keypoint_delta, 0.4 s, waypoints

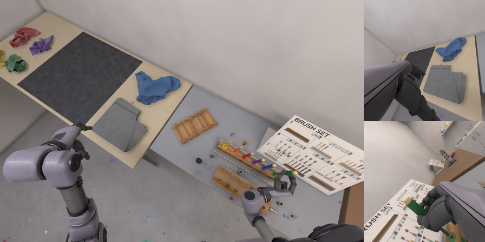R 495 741 31, 53 7 85, 85 -3 -53, 15, tips 15 32 124, 22 63 125, 5 61 125, -11 37 59, -28 40 51. L -368 563 142, 0 100 0, 23 0 -97, 96, tips 15 12 123, 26 -105 124, 5 -106 125, -16 -106 122, -40 -102 103. Base. Head -14 68. Camera 1685, 0 93 38, 100 0 0

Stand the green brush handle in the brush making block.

R500506501513501491487502507t502519494i499490497m500490496r500500500l500500500 L500500500 B500500500
